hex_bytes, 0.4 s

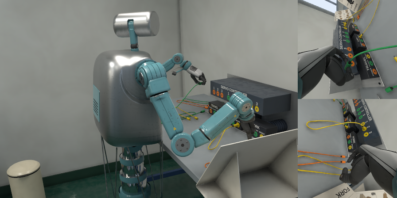R 411 543 1207, 23 97 -11, 40 0 92, 12, tips 18 28 107, 17 66 107, 6 43 74. L 305 432 1836, 42 86 28, -65 7 75, 3, tips 18 -34 106, 21 -58 108, 7 -45 63. Base. Camera 653, -2 26 96, 100 7 0

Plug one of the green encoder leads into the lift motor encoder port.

800800800800800800DF080080080080080080080080080095045855C8A4813890FFC800800800800800800800800800800800800
